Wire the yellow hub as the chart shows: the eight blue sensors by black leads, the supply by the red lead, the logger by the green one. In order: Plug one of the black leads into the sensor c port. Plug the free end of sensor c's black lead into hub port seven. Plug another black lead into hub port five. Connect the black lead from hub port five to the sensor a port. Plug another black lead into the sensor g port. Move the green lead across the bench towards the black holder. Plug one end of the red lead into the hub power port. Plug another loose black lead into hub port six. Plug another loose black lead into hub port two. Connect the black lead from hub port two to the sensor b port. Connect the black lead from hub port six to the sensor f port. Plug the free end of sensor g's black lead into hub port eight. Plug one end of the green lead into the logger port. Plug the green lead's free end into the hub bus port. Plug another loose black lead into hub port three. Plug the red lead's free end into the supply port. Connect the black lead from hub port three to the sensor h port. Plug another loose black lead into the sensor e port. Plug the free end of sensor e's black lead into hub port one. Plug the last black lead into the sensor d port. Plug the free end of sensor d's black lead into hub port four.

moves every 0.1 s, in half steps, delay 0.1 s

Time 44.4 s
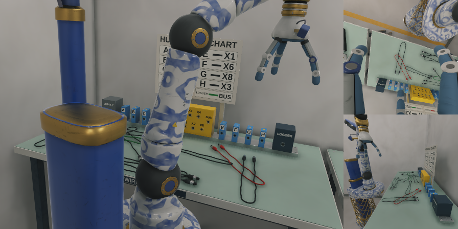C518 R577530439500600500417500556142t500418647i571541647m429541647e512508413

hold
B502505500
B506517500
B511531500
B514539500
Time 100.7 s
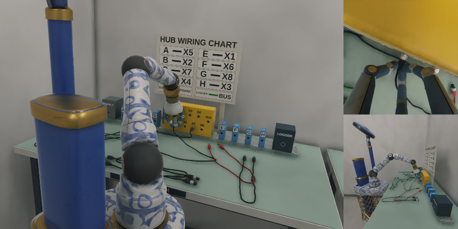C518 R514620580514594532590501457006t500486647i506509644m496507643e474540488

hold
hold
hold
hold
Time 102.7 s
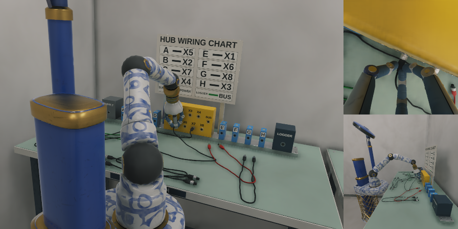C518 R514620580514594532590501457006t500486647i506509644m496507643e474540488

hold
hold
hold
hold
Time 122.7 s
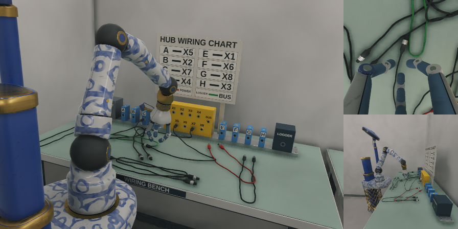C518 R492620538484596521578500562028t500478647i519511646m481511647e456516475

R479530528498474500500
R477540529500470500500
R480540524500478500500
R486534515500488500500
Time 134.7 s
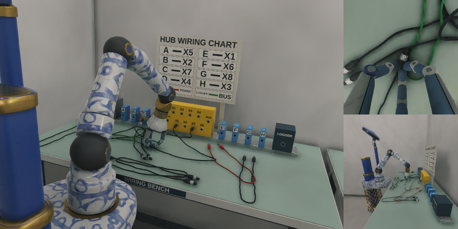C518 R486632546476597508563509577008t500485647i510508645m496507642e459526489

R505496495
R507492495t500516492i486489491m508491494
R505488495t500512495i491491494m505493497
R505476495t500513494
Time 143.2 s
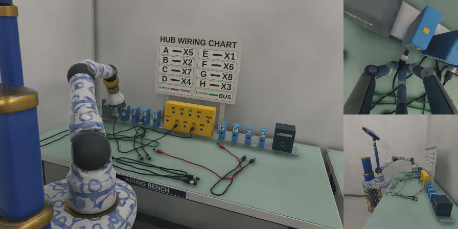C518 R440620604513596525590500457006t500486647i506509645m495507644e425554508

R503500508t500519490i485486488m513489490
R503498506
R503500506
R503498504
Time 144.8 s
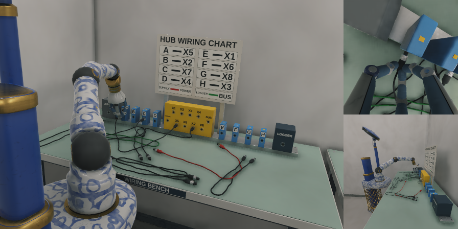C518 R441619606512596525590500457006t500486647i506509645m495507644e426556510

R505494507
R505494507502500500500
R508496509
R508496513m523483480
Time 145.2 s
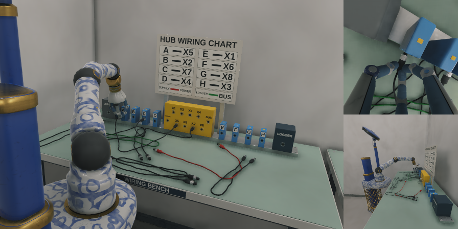C518 R441619607512596525590500457006t500486647i505509645m495507644e427557511

R511498514
R513498516
R513498516
R513498516
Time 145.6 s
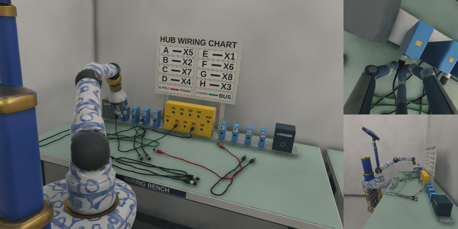C518 R442619608512596525590500457006t500486647i504509645m494507644e429558512

hold
R510498510
R505498505
R502500500
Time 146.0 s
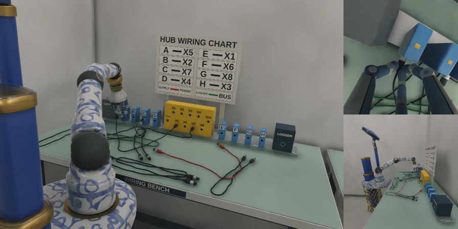C518 R442619609512596525591500458006t500486647i504509645m494507644e430559513

R500500498
R499498496
R499498496
hold
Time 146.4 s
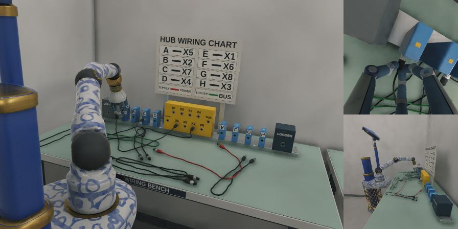C518 R442619608512596526590500457006t500486647i505509645m495507644e428557511

hold
hold
hold
hold
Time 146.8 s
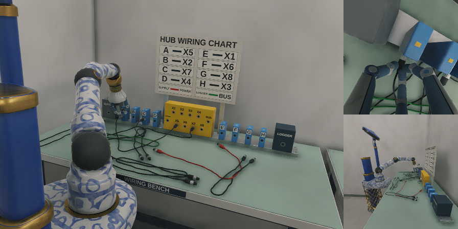C518 R442619608512596526590500457006t500486647i505509645m495507644e428557511

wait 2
R500498498t500525485i478483480m520484482
R500498500t500513492i489490490m509491492
Rt500498498i505499499m493500500
R500494498t500492500i513503502m486504503
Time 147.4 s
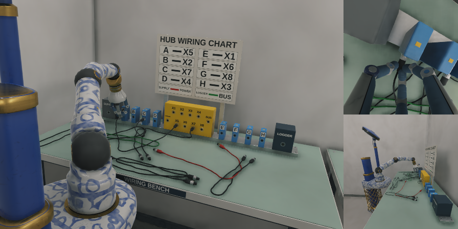C518 R442619608512596526590500457007t500486647i506509645m495507644e428557511

R497490494t500492500i512503502
R496486491t500493501i510502502m488504503
R494474489t500498500m495502501
R493458483m499501500
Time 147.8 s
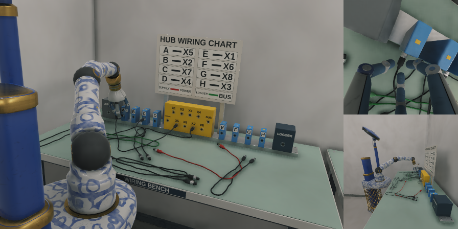C518 R441616607512596526590500457028t500477647i518511646m481511647e427556510

R488440470
R482428455m501500500
R477430441
R474440434
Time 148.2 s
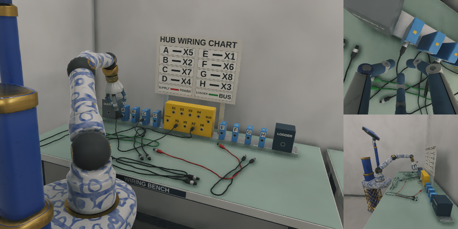C518 R438602598512596527590501457028t500478646i519511647m481511647e423543501

R475458440498500498500
R482476455
R491492475
hold
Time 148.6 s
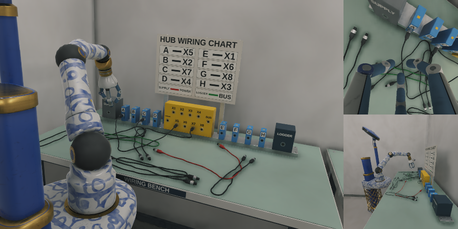C518 R434596588512596526590500457028t500478646i519511647m481511647e419534491

R500500498
hold
B500499500
B502492500
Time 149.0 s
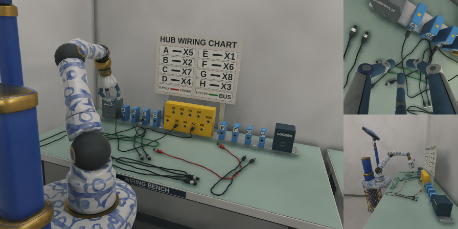C518 R434596588512596526590500457028t500478646i519511647m481511647e419534491

B506478500
B509463500
B512452500
B514446500
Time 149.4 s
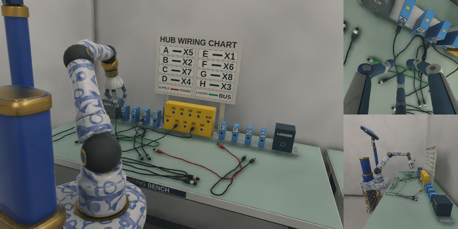C518 R447596583513596526590500457028t500478646i519511647m481511647e433534486

B513447500
B511453500
R498498498 B509465500
B505480500
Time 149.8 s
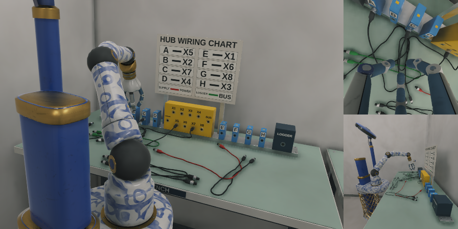C518 R465596576512596526590500457028t500478646i519511647m481511647e448534481

hold
hold
hold
hold
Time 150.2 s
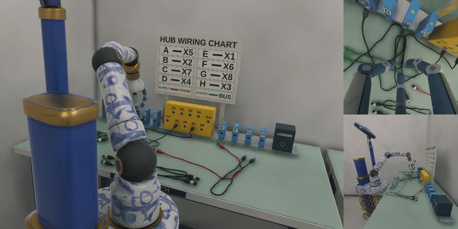C518 R468596576512596526590500457028t500478646i519511647m481511647e453534479

hold
hold
hold
R502500500
R513502494
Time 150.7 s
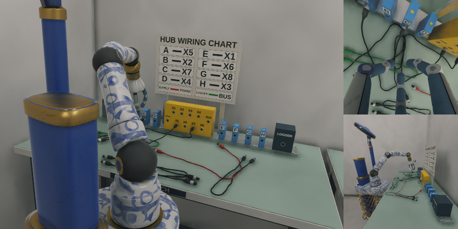C518 R468596576512596526590500457028t500478646i519511647m481511647e453534479

R528504485
R546504475500502500500
R563506468
R584506458500502500500
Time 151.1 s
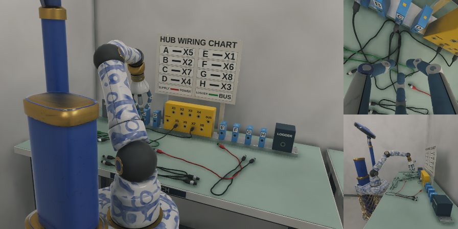C518 R475597572512596526590500456028t500478646i519511647m481511647e454531477

R599506452498504500500
R605504449498504500500
R606504448498504500500
R608502446498504498500
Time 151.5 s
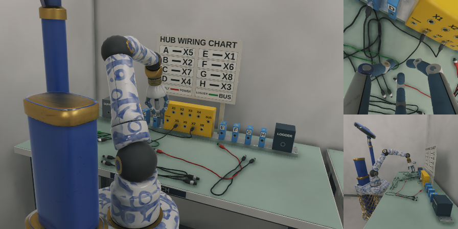C518 R498599561512596525589501454028t500478646i519511647m481511647e464523470

R608502446498504498500
R606502448500504500500
R606502448500504500500e535488492
R606502446498504500500
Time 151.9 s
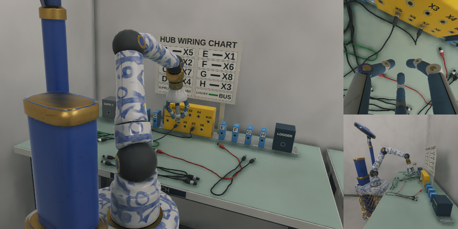C518 R518600551513596525587501451028t500478646i519511647m481511647e471520468

R606502448498504500500
R608504448498506500500
R608506446
R606508446500504498500
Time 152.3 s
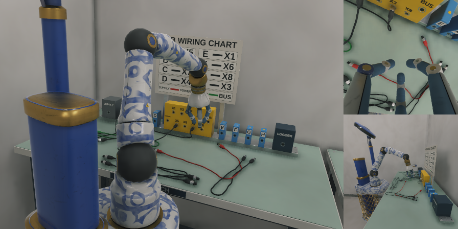C518 R541601540513596523586501449028t500478646i519511647m481511647e479518467

R608512448500504498500
R605518451500504500500
R605524449498504500500
R601534449498504500500
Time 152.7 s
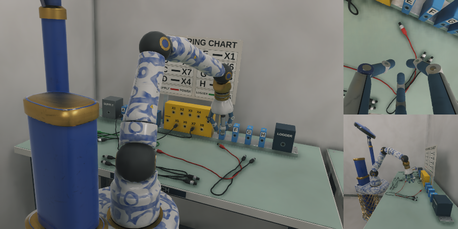C518 R563604529514597522584501446028t500478646i519511647m481511647e490520469

R593546453500504500500
R571554463
R546552475
R524544488e517520517
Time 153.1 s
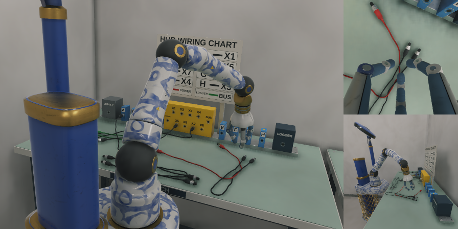C518 R580614520514597521583500445028t500478646i519511647m481511647e503525473

R509532494e506514513
R502516500
hold
R500500500
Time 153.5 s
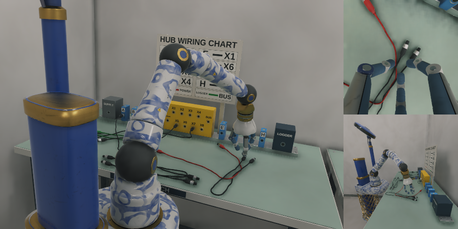C518 R583619519514597522583500445028t500478646i519511647m481511647e505528476

hold
R500502500
R505510507500498500500
R513520514500494500500
R518534519500488500500
R520546521502486500500
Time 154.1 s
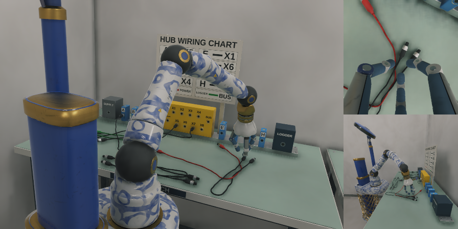C518 R584621520514597522584500446028t500478646i519511647m481511647e507530477

R515542516502490500500
R508532509
R503520504
R502512502
